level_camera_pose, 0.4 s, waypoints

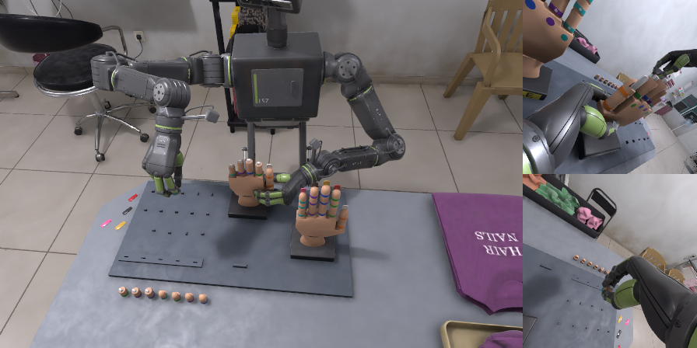R -234 630 520, -2 100 -2, -28 -3 -96, 6, tips 15 37 124, 24 55 124, 6 62 125, -10 43 56, -22 42 51. L -36 768 619, -98 15 11, 11 1 99, 22, tips 15 -29 124, 24 -66 125, 6 -66 125, -11 -43 56, -22 -41 51. Base. Camera 871, -3 75 66, 100 4 0
R442657380498600498472497404006t500500500i500500500m500500500r500500500l500500500 L491692405402515511511501599022t500500500i500500500m500500500r500500500l500500500 B500500500

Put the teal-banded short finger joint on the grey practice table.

R425670366497600496461495408000t499517494i499496498m500486494 L491693405402515511511501599007t498472489i497518494m499515494
